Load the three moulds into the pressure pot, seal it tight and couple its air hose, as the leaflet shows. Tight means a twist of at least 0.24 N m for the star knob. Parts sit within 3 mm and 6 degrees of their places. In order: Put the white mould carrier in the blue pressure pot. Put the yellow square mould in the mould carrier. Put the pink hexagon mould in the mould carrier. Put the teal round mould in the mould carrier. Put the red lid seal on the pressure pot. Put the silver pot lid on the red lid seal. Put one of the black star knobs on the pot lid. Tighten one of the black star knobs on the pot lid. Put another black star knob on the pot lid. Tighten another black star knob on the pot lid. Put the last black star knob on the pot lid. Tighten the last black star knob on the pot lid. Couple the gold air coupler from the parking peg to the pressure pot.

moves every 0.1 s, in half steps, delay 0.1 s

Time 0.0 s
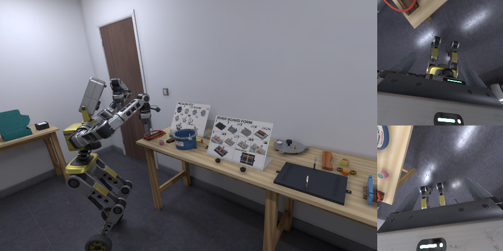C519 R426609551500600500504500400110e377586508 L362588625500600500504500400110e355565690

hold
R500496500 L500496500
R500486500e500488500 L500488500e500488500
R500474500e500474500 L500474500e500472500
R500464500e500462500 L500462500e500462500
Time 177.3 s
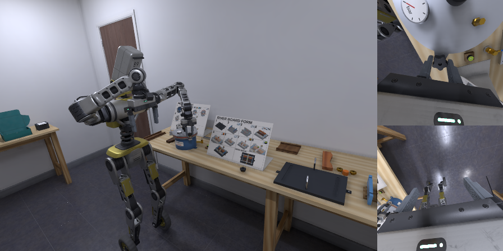C519 R447569452500600500435500424110e382545454 L492641597500600500599500513035e477559662

L501500497500594500500
L499500498500594500500
L499500498500592500500
L499500498500592500500
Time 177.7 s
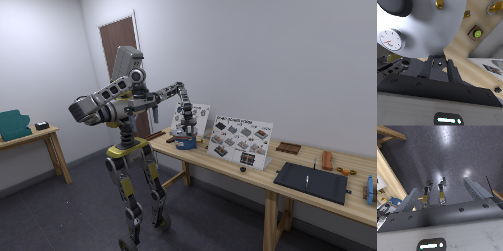C519 R447568452500600500435500424110e382545454 L492641597500600500588500453035e477559662

L499500498500592500500
L499500498500592500500
L499500498500592500500
L499500498500594500500
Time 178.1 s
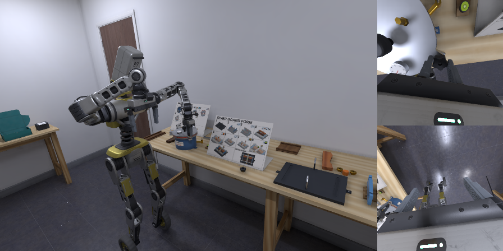C519 R447569452500600500435500424110e382545454 L492641597500600500530500405035e477558662

L500500500500594500500
L500500500500592500500
L500500500500592500500e499504503
L500500500500592500500
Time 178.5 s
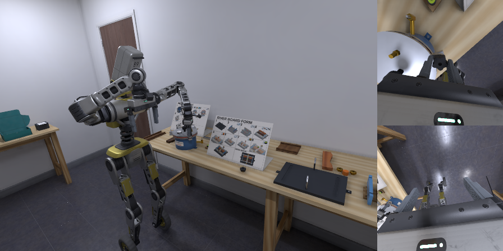C519 R447569452500600500435500424110e382545454 L492641597500600500461500408035e477558662

L500500500500590500500
L498500501500576500500
L499500503500560500500
L499500503500534500500
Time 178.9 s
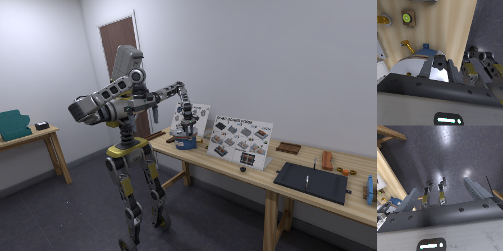C519 R447569452500600500435500424110e382545454 L492641597500600500415500447035e477558662

hold
hold
L499500503500500500516
hold
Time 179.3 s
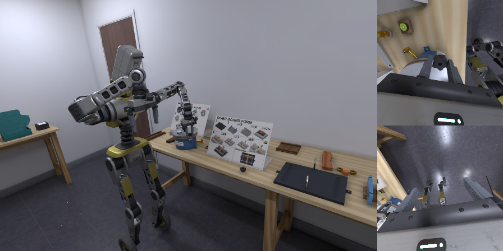C519 R447569452500600500435500424110e382545454 L492641597500600500410500456035e477558662

hold
hold
hold
hold
L500500500500494500500
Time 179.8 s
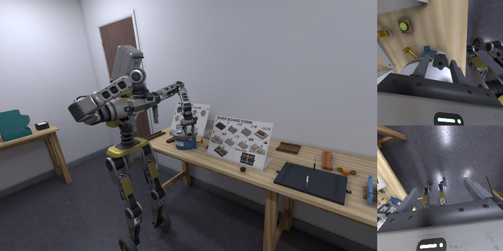C519 R447569452500600500435500424110e382545454 L491641597500600500410500456051e477558662

L500500500500468500500
L500502500500440500500
L499502498500418500500
L499500498500404500500
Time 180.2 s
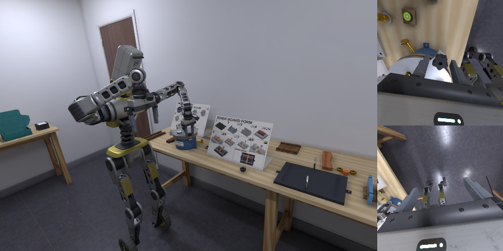C519 R447569452500600500435500424110e382545454 L491641597500600500435500424051e477558662

L500500500500398500500
L500500500500396500500
L500500500500396500500
L500500500500396500500
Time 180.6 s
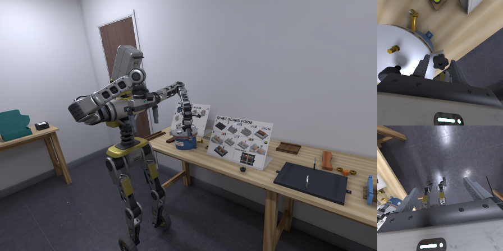C519 R447569452500600500435500424110e382545454 L491641597500600500497500400051e477558662

L500500500500396500500
L501500502500396500500
L501500502500396500500
L500500500500396500500
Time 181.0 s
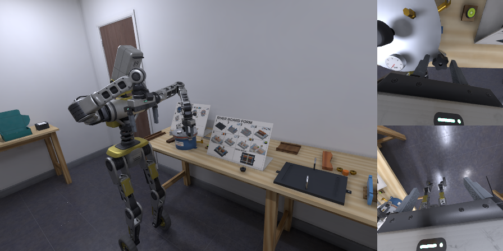C519 R447569452500600500435500424110e382545454 L492641597500600500569500428051e477559662

L500500500499396498500
L500500500499396498500
L500500500500396500500
L500500500500396500500
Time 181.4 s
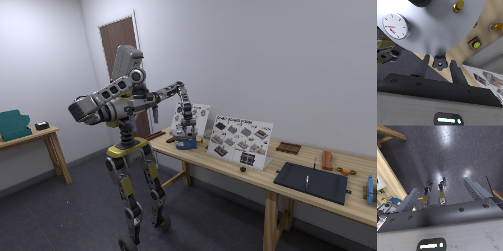C519 R447569452500600500435500424110e382545454 L492641597500600500600500508051e477558662

L500500500500396500500
L499500498500396500500e497508504
L500500500500396500500
L500498500500396500500
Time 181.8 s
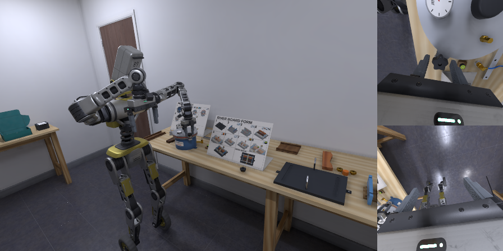C519 R447569452500600500435500424110e382545454 L492641597500600500565500576051e477559662

L500498500500396500500
L499500498500396500500
L500500500500396500500
L500500500500396500500
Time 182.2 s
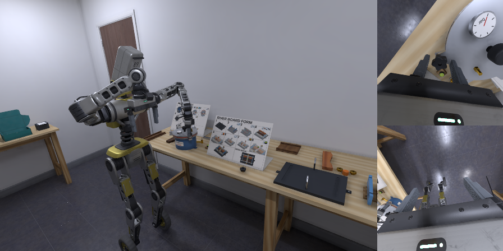C519 R447568452500600500435500424110e382545454 L492641597500600500502500600051e477559662

L500500500500396500500
L500500500500398500500
L500500500500398500500
L500500500500398500500
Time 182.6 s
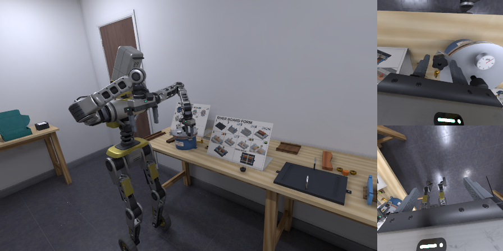C519 R447569452500600500435500424110e382545454 L492641597500600500424500565051e476559663

L500500500500408500500
L500500500500426500500
L500500500500458500500
L500500500500486500500
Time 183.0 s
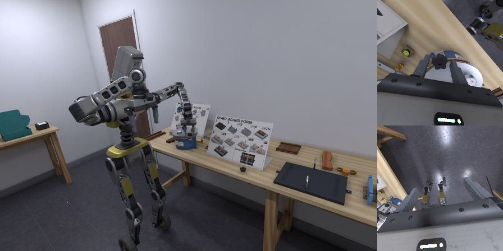C519 R447569452500600500435500424110e382545454 L491641597500600500402500517051e476559663

hold
hold
L500500500500500500460
L500500500500500500460
L500500500500500500460
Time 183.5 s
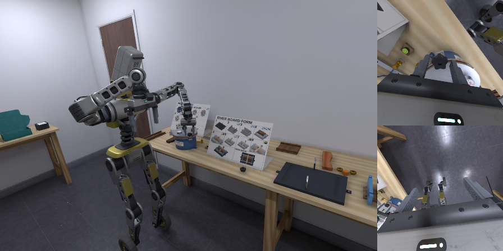C519 R447569452500600500435500424110e382545454 L491641597500600500401500516046e476559663

L498500501500500500490
L498500501500500500490
L498500501501500502490
L498500501500512500500
L498500501500534500500
L500500500500560500500
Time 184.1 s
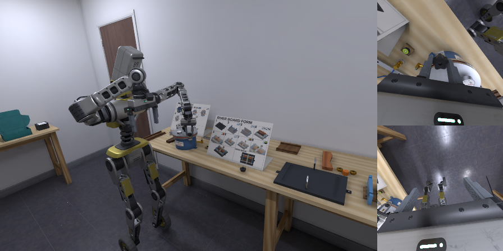C519 R447569452500600500435500424110e382545454 L492641597500600500403500523035e476559663

L500500500500580500500
L500500500500590500500
L498502501500592500500
L498500501500592500500
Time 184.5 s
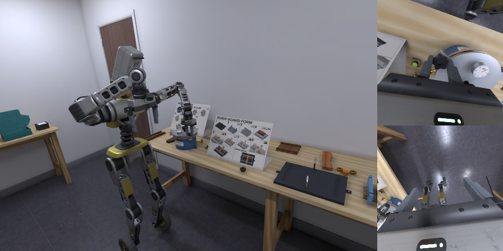C519 R447569452500600500435500424110e382545454 L492641597500600500433500574035e476559662

L498500501500592500500
L498500501500592500500
L498500501500592500500
L498500501500592500500e500508500
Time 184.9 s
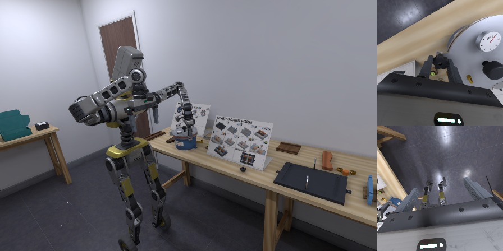C519 R447569452500600500435500424110e382545454 L492641597500600500496500600035e477559662

L498500501500592500500
L498500501500592500500
L498500501500592500500
L498500501500592500500
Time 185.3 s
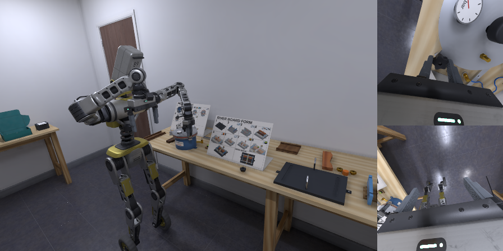C519 R447569452500600500435500424110e382545454 L492641597500600500561500579035e477560662

L498500501500594500500
L498500501500594500500
L499500503500592500500
L499500503500592500500
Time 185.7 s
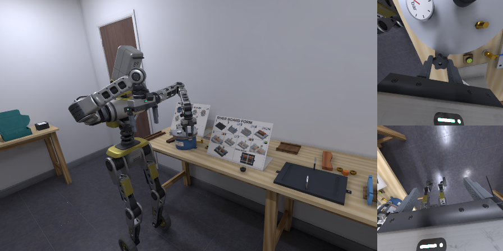C519 R447569452500600500435500424110e382545454 L492641597500600500598500521035e477559662

L499500503500592500500
L499500503500592500500
L501502502500592500500
L501502502500592500500
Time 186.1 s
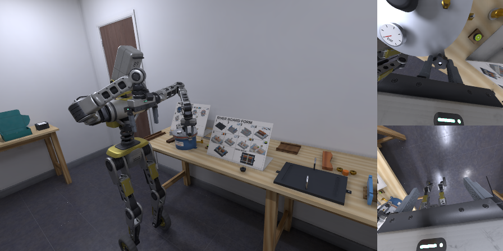C519 R447569452500600500435500424110e382545454 L492641597500600500589500454035e477559662

L501502502500592500500
L501502502500594500500
L501502502500594500500
L500502500500592500500
